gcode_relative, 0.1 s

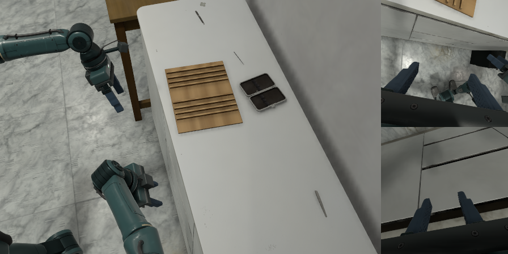R 488 15 771, 46 -14 -88, 31 95 1, 49. L 533 290 878, 15 -44 -89, -39 -85 35, 90. Base. Camera 355 -358 1747, 29 44 -85, 84 -54 1

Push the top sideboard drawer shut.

T1 G91 G1 X-5.7 Y1.7 Z5.4 A-0.3 B0.1 C0.0 S80.4
